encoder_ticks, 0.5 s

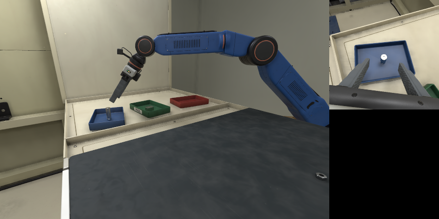R joints 76 41 51 0 53 0, 536 -1096 802, 15 -56 -82, -97 -25 0, 80. Camera 1192 -684 970, -92 -24 -30, -25 97 -2
2908,2515,2627,2052,2647,2046,80

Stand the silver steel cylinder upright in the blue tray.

2907,2491,2582,2051,2718,2048,80
